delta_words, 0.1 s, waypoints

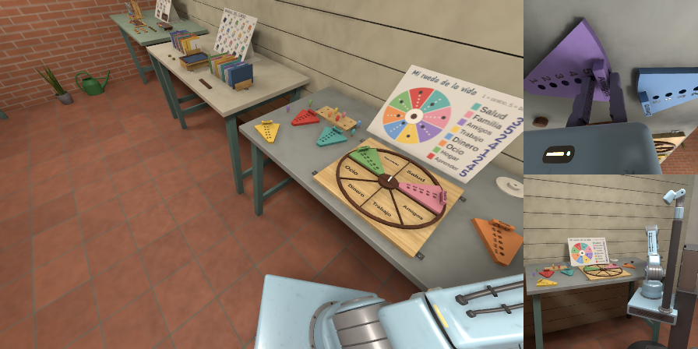R 770 567 13, 0 100 0, -85 0 -52, 23. Base. Camera 1448, 0 76 65, 100 0 0

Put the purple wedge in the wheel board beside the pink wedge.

R right 0 tipaway 0 close 23 B500500500
